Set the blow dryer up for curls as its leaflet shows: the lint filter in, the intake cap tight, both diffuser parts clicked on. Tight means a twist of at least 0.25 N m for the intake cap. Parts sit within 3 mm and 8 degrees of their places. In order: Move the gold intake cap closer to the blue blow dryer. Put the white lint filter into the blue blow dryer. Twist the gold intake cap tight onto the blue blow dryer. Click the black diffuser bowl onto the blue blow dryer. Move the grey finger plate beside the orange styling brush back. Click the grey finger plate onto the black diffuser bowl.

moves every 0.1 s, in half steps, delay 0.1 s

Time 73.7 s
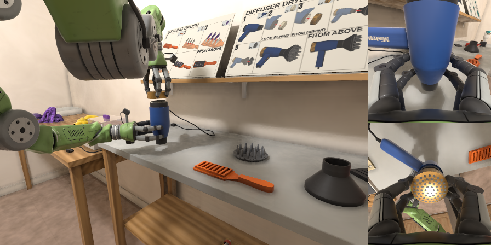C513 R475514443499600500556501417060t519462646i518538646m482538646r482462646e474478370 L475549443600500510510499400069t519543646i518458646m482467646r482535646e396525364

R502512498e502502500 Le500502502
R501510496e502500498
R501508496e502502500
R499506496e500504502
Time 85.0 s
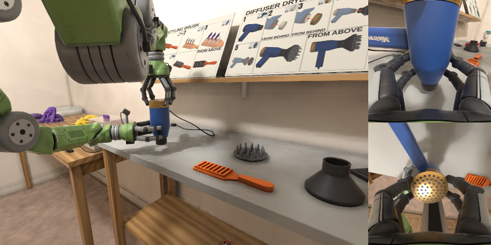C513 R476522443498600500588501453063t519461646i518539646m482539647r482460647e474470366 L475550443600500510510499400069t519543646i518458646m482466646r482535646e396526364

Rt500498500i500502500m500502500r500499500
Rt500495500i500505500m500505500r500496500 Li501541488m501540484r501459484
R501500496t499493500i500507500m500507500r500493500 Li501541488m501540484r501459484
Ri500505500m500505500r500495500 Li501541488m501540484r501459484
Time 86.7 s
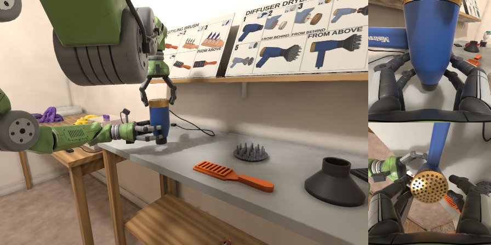C513 R476522443499600499598501522078t519453646i518547646m482547647r482453647e474475367 L475549443600500510510499400069t519543646i518458646m482467646r482535646e396526364

R499500496500394500500 Li501541488m501540484r501459484
R499498496500406500500 Li501541488m501540484r501459484
R499498496500424500500 Li501541488m501540484r501459484
R499498496500446500500 Li501541488m501540484r501459484
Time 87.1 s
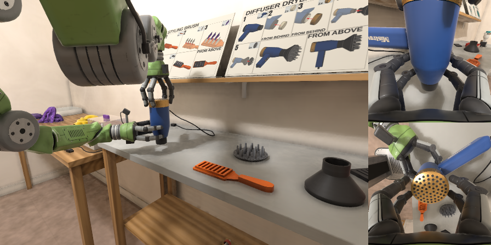C513 R475522443500600499550501587078t519453646i518547646m482547647r482453647e474479368 L475549443600500510510499400069t519543646i518458646m482467646r482535646e396526364

R499498496500468500500 Li501541488m501540484r501459484
R499498496500486500500 Li501541488m501540484r501459484
Li501541488m501540484r501459484
Li501541488m501540484r501459484
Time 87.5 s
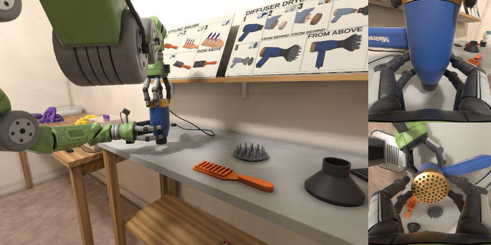C513 R475522443501600499531501595078t519453646i518547646m482547647r482453647e474480368 L475549443600500510510499400069t519543646i518458646m482467646r482535646e396526364

Li501541488m501540484r501459484
Rt500504500i500497500m500497500r500502500 Li501541488m501540484r501459484
Rt500509500i500491500m500492500r500508500 Li501541488m501540484r501459484
Rt500512500i500488500m500488500r500512500 Li501541488m501540484r501459484
Rt500511500i500488500m500488500r500512500 Li501541488m501540484r501459484
Rt500504499i500493499m500493499r500506499 Li501541488m501540484r501459484
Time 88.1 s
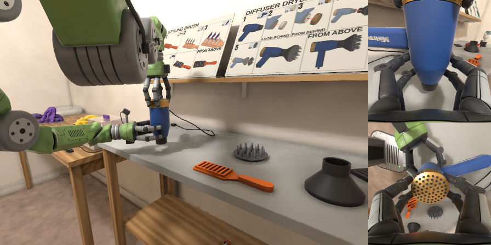C513 R475522443501600498531501595067t519459646i518542646m482542647r482457647e474480368 L475549443600500510510499400069t519543646i518458646m482467646r482535646e396526364

Rt499515497i500476495m500476495r500521495 Li501541488m501540484r501459484
Rt499526493i500461488m500461488r500536489 Li501541488m501540484r501459484
Rt500529492i500458486m500458486r500540487 Li501541488m501540484r501459484
Ri500459487m500459487 Li501541488m501540484r501459484
Rm500460487 Li501541488m501540484r501459484
Li501541488m501540484r501459484
Li501541488m501540484r501459484
Li501541488m501540484r501459484
Li501541488m501540484r501459484
R499500496500504500500 Li501541488m501540484r501459484
R499500496500510500500 Li501541488m501540484r501459484
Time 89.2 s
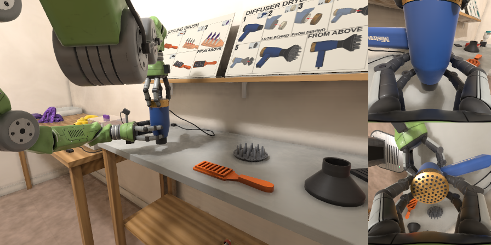C513 R475522443501600499531501595060t520462646i518538646m482538646r482462646e474480368 L475549443600500510510499400069t519543646i518458646m482467646r482535646e396526364

R501502496500514500500 Li502541488m501540484r501459484
R501502496502514500500 Li502541488m501540484r501459484
R501504496502514500500 Li502541488m501540484r501459484
R499502496500516500500 Li502541488m501540484r501459484
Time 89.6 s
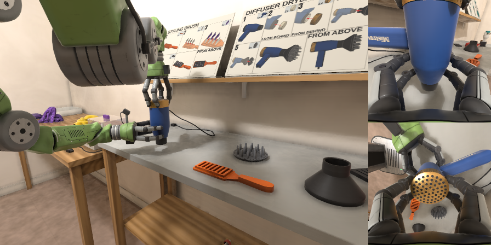C513 R475523444501600499540501592060t520462646i518538646m482538646r482462646e474480368 L475550443600500510510499400069t519543646i518458646m482466646r482535646e396526364

R499502496500516500500 Li502542488m501540484r501459484
R499500496500514500500 Li502542488m501540484r501459484
R499502496500512500500 Li502542488m501540484r501459484
R501502496500508500500 Li502541488m501540484r501459484
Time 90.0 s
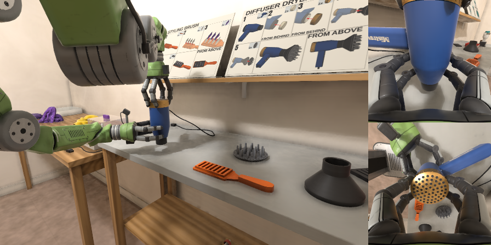C513 R475522444500600498549501587060t519462646i518538646m482538646r482462646e474479368 L475550443600500509509499400069t519543646i518458646m482466646r482535646e396526364

R501502496500506500500 Li502542488m501540484r501459484
R499502496502506500500 Li502541488m501540484r501459484
R499502496502506500500 Li502542488m501540485r501459485
R499502494500506500500 Li502542487m501540484r501459484
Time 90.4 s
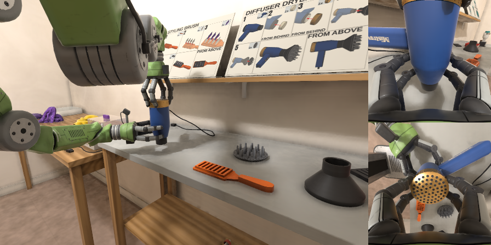C513 R475523444500600499552501585060t519462646i518538646m482538646r482462646e474479368 L475550443600500509509499400069t519543646i518458646m482466646r482535646e396526364

R499498496500500500500 L499496496500500500500i502542488m502540484r502459484
Li502541488m502540484r502459484
Li502541488m502540484r502459484
Li502541488m502540484r502459484
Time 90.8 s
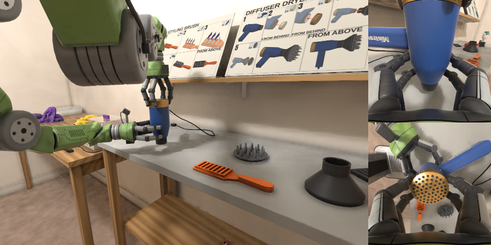C513 R475522444500600499552501585060t520462646i518538646m482538646r482462646e474478368 L474549443600500509509499400069t519543646i518458646m482466646r482535646e396526365

Li502541488m502540484r502459484
Li502542488m502540484r502459484
Li502542488m502540484r502459484
R501500496502502500500 Li502541488m502540484r502459484
R501498496502504500500 Li502541488m502540484r502459484
R501498496500504500500 Li502541488m502540485r502459485
R500498498500504500500 Li502541488m502540485r502459485
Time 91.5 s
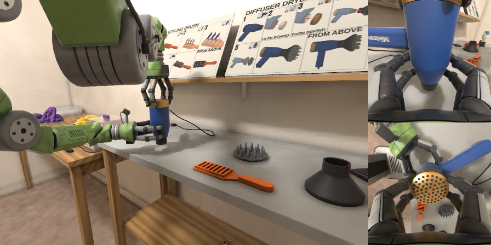C513 R475522444500600499553501585060t520462646i518538646m482538646r482462646e474479368 L475550443600500509509499400069t519543646i518458646m482466646r482535646e396526364

L500498498i502542488m502540484r502459484
R499498496 Li502542487m502540484r502459484
R499498496502502500500 Li502542487m502540484r502459484
Li502541488m502540485r502459485
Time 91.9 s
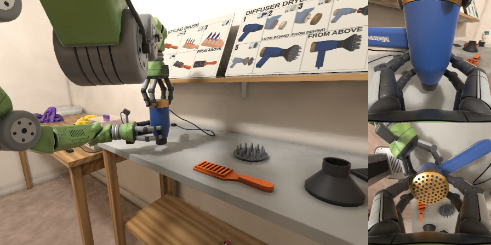C513 R475523444500600498554501584060t519462646i518538646m482538646r482462646e474478368 L475550443600500508508499400069t519543646i518458646m482467646r482535646e396526365

Li502541488m502540485r502459485
Li502541488m502540484r502459484
Li502542488m502540484r502459484
Li502542487m502540484r502459484
L500496498502496500500i502542488m502540485r502459485
Li502541488m502540485r502459485
Ri501460487m501460487r501539488 Li502541488m502540485r502459485
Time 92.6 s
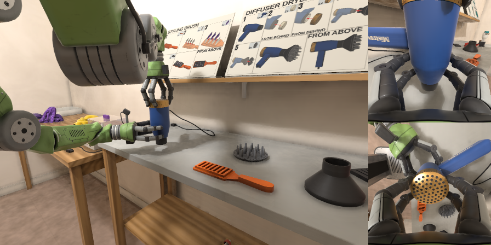C513 R475522444500600499554501584060t519462646i518538646m482538646r482462646e474478368 L475550443600500509509499400069t519543646i518458646m482466646r482535646e396526365

Ri501460487m501460487r501539488 Li502542487m502540484r502459484
Ri501460487m501460487r501539488 Li502542487m502540484r502459484
Ri501460487m501460487r501539488 Li502542487m502540484r502459484
R501498496500506500500i501460487m501460487r501539488 Li502541488m502540485r502459485
R501496496500508500500i501460487m501460487r501539488 Li502541488m502540485r502459485
R499498496502508500500t499528493i501460487m501460487r501539488 Li502541488m502540485r502459485
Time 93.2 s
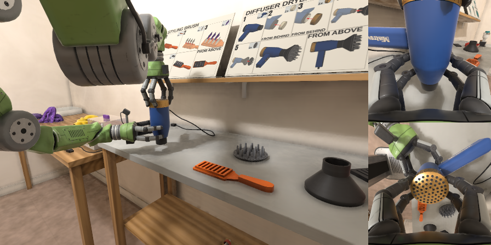C513 R475522444500600498556501583060t519462646i518538646m482538646r482462646e474478368 L475550443600500509509499400069t519543646i518458646m482467646r482535646e396526364

R499498496502508500500i501460487m501460487r501539488 Li502541488m502540485r502459485
R500498498500508500500i501460487m501460487r501539488 L499498496500498500500i502542487m502540484r502459484
R500498498500506500500i501460487m501460487r501539488 Li502541487m502540484r502459484
Ri501460487m501460487r501539488 Li502542487m502540484r502459484
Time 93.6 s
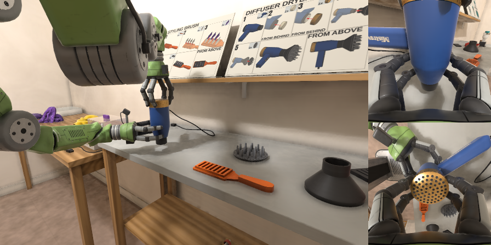C513 R475522444500600498559501581060t519462646i518538646m482538646r482462646e474478368 L475550443600500509509499400069t519543646i518458646m482466646r482535646e396526364

Ri501460487m501460487r502539488 Li502542488m502540484r502459485
Ri501460487m502460487r502539488 Li502542488m502540484r502459485
Ri502460487m502460487r502539488 Li502542487m502540484r502459484
Rt499517497i501474495m501475495r501525495 Li502542487m502540484r502459484
Rt500503500i500495500m500495500r500504500 Li502542487m502540484r502459484
R502498498502500500500t500499500i500501500m500501500r500499500 Li502542488m502540484r502459485
Rt500499500i500501500m500501500r500499500 Li502542487m502540484r502459484
R501496496500500500500t500499500i500502500m500501500r500499500 Li502542487m502540484r502459484
R501490494t500499500i500502500m500502500r500499500 Li502542488m502540485r502459485
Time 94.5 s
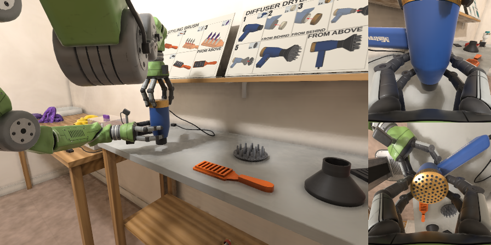C513 R475522444500600499559501581065t519460646i518540647m482541647r482460646e474478368 L474550443600500509509498400069t519543646i518458646m482466646r482535646e396526364

R501482496t500494500i500506500m500506500r500494500 Li502542488m502540485r502459485
R501474496502504500500t500493500i500506500m500506500r500494500 Li502542488m502540485r502459485
R509470489t500496500i500504500m500504500 Li502542488m502540485r502459485
R529472474500504500500 Li502542488m502540485r502459485
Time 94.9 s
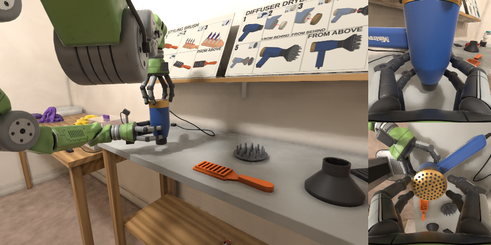C513 R475519444500600499559501580075t519454646i518545647m482545647r482455647e474476368 L475550443600500510510499400069t519543646i518458646m482466646r482535646e396526364

R553482457500506500500 Li502542488m502540485r502459485
R573494444500506500500 Li502542487m502540484r502459484
R582504434500506500500e534520453 Li502542487m502540484r502459484
R586508434500508500500t499500500e534520453 Li502542488m502540485r502459485
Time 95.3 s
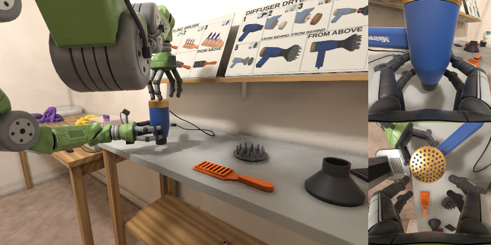C513 R485516437500600500562500578077t519453646i518546647m482547647r482453647e479475361 L474550443600500510510499400069t519543646i518458646m482466646r482535646e396526364

R584508436498508500500e532518455 Li502541488m502540485r502459485
R582508434498506500500e531516459 Li502542488m502540485r502459485e500498502
R580512435498506500500e529516458 L500496498i502542488m502540485r502459485
R580514437498506500500e527518464 Li502542488m502540485r502459485e500496502
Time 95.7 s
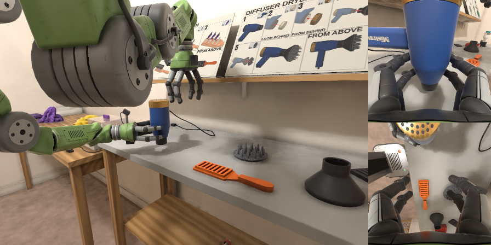C513 R503517424500600500566500575077t518453646i518546647m482547647r482453647e485480351 L475550443600500510510499400069t519543646i518458646m482466646r482535646e396526364

R582518438498506498500 Li502542488m502540485r502459485
R584520438498508498500 Li502542487m502540484r502459484
R586522438 Li502542487m502540484r502459484
R584524436500506500500 Lt499472494i502542488m502540485r502459485
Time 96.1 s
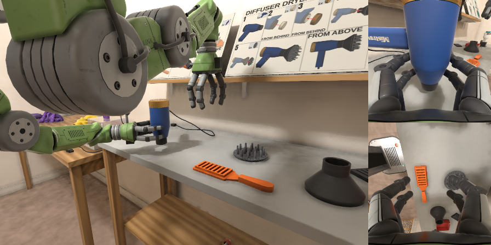C513 R521521411500600500570500571077t518453646i518546647m482547647r482453647e491484343 L475550443600500510510499400069t519543646i518458646m482466646r482535646e396526364

R582526434500508500500 Li502541488m502540485r502459485
R582524434500508498500 Li502541488m502540485r502459485
R582526436500506498500 Li502541487m502540484r502459484
R580528439498506498500 Li502541487m502540484r502459484
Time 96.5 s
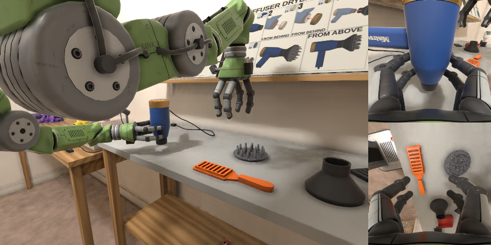C513 R539526398499600500573500568077t518453646i518546647m482547647r482453647e497488337 L475550443600500510510499400069t518543646i518458646m482466646r482535646e396526364

R581528441500506500500 Li502541488m502540485r502459485
R583526440500506498500 Li502541488m502540485r502459485
R583526440500506498500 Li502541488m502540485r502459485
R582528438500506498500 Li502541488m502540484r502459485
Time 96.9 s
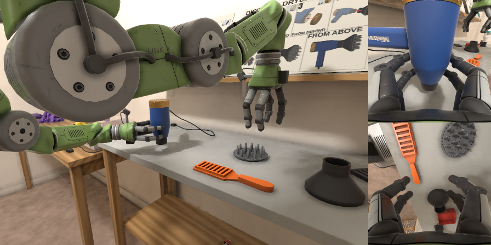C513 R557533386499600500576501565077t518453646i518546647m482547647r482453647e504492333 L475550443600500510510499400069t518543646i518458646m482466646r482535646e396526364

R580528439500506498500 L498496498502502500500i502541488m502540484r502459485
R579528441500506498500 Li502541488m502540485r502459485
R575526445 Lt500472494i502541488m502540485r502459485
R572522448500504498500 L500498498i502541488m502540485r502459485
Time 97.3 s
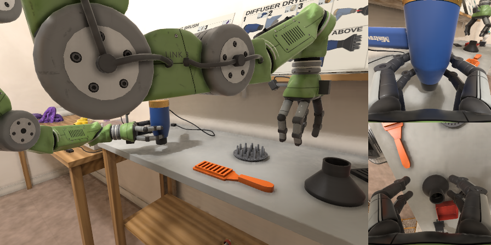C513 R572538375499600500579501562077t518453646i518546647m482547647r482453647e513495330 L475550443600500509509499400069t518543646i518458646m482466646r482535646e396526364

R562516453500504498500 Li502541488m502540485r502459485
R546510464 Li502541488m502540485r502459485
R529506476501502496500 Li502541488m502540485r502459485
R511500488 Li502541488m502540485r502459485
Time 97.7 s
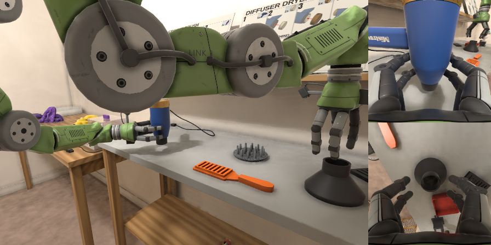C513 R588543364499600499580501560077t518453646i518546647m482547647r482453647e521496328 L475550443600500509509499400069t518543646i518458646m482466646r482535646e396526364

Li502541488m502540485r502459485
Li502541488m502540485r502459485
Li502541488m501540485r501459485
Li502541488m501540485r501459485
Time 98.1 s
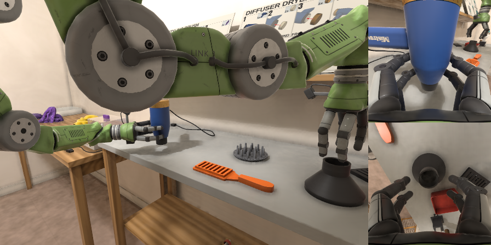C513 R590544363500600500581500559077t518453646i518546647m482547647r482453647e522496328 L475550443600500509509499400069t518543646i518458646m482466646r482535646e396526364

Li501541488m501540485r501459485
R498500500 Li501541488m501540485r501459485
R496498501 Li501541488m501540485r501459485
R496498501 Li501541488m501540485r501459485
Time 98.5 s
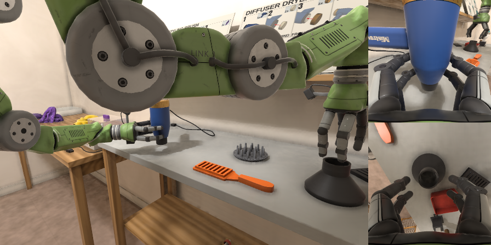C513 R590544363500600500581500559077t518453646i518546647m482547647r482453647e521496328 L475550443600500509509499400069t518543646i518458646m482466646r482535646e396526364

Li501541488m501540485r501459485
Li501541488m501540485r501459485
Rt500502500i500498500m500498500r500502500 Li501541488m501540485r501459485
R498502498t500507500i500493500m500493500r500507500 Li501541488m501540485r501459485
R498506498t500502500i500497500m500498500r500503500 Li501541488m501540485r501459485
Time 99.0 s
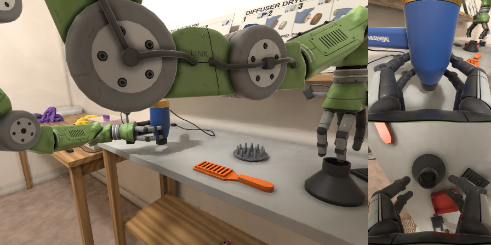C513 R590544363500600500581500559077t518454646i518546647m482546647r482454647e521496328 L475550443600500509509499400069t518543646i518458646m482466646r482535646e396526364

R496514499498500502500t500511500i500484499m500485499r500516499 Li501541488m501540485r501459485
R494520499t500503500i500497500m500497500r500503500 Li501541488m501540485r501459485
R494524501t500505500i500496500m500496500r500504500 Li501541488m501540485r501459485
R496524501500498500500 Li501541488m501540485r501459485
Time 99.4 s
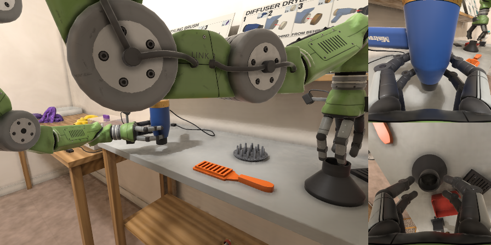C513 R589548363499600499581501559058t518462646i518536646m482537647r482464646e521497328 L475550443600500509509499400069t518543646i518458646m482466646r482535646e396526364

R496524499m500499500 Li501541488m501540485r501459485
R498520498 Li501541488m501540485r501459485
R496518499
R496512501
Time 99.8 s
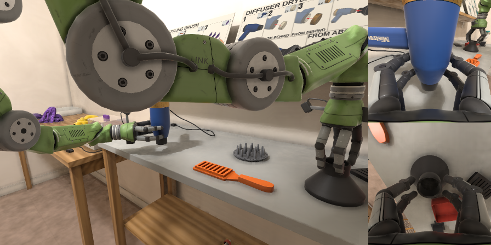C513 R589552364499600499580502560056t518464646i518536647m482536647r482464646e521500328 L475550443600500509509499400069t518543646i518458646m482466646r482535646e396526364

R496506501
R498502498
hold
hold
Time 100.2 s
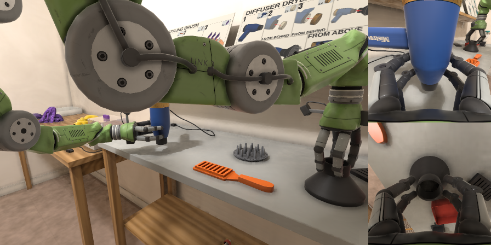C513 R589554364499600499580501560056t518464646i518536647m482536647r482464646e521501328 L475550443600500509509499400069t518543646i518458646m482466646r482535646e396526364

Rt500501500i500498500m500498500r500502500
Rt500507500i500493500m500493500r500507500
Rt500512500i500488500m500488500r500512500
Rt500512500i500488500m500488500r500512500
Rt500511500i500488500m500488500r500512500
